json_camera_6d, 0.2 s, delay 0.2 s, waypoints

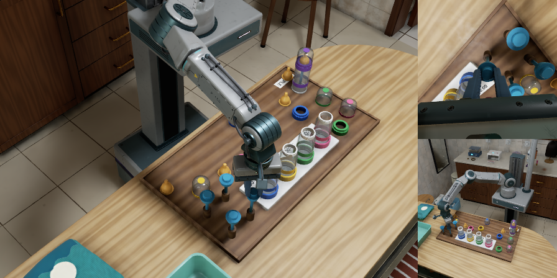R 114 130 1370, -1 66 76, -99 8 -8, 21. Base. Camera 1260, 1 -65 -76
{"arm": {"position": [0.114, 0.130, 1.370], "rotation": [0.111, 0.752, -0.650, -0.994, 0.075, -0.083], "gripper": 0.021}, "base": [0.000, 0.000, 0.000]}

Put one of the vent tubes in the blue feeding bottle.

{"arm": {"position": [0.115, 0.099, 1.336], "rotation": [0.113, 0.745, -0.658, -0.993, 0.077, -0.084], "gripper": 0.012}, "base": [0.000, 0.000, 0.000]}
